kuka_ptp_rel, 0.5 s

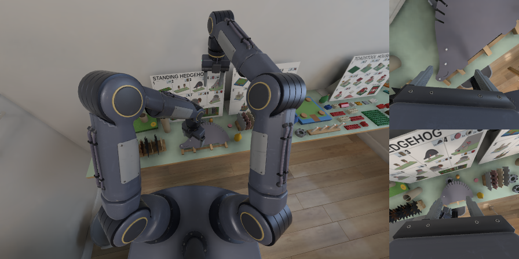R joints -26 46 -10 42 -12 99 18, 575 -86 313, 0 0 -100, 0 -100 0, 58. L joints -36 43 -8 102 -17 46 5, 415 6 70, 0 0 -100, -61 -79 0, 103. Torso joints 480. Base. Head 0 54. Camera 46 0 683, 58 0 -82, 0 -100 0

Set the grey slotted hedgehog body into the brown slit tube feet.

R: PTP_REL {A1 0.02, A2 0.06, A3 0.01, A4 -0.09, A5 0.00, A6 0.04, A7 -0.01}
L: PTP_REL {A1 0.64, A2 2.39, A3 -0.27, A4 0.35, A5 -0.43, A6 -2.85, A7 0.23}
L: GRIP(109.9)
